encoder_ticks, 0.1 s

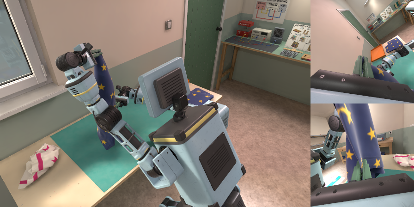R joints 118 -2 -61 35 -27 84 -79, 588 116 257, -46 89 3, 89 46 0, 5. L joints 161 13 -4 29 81 -101 97, 531 188 677, 29 -94 -17, -56 -2 -83, 5. Torso joints 293. Base. Camera -377 746 1091, 56 -59 -58, -74 -68 -2
3390,2024,1350,2451,1742,3001,1147,5,3885,2201,1997,2374,2966,896,3149,5,293,0,0,2048

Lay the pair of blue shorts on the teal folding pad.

3393,2078,1341,2536,1722,2956,1170,7,3874,2203,1997,2400,2965,899,3159,0,293,0,0,2048
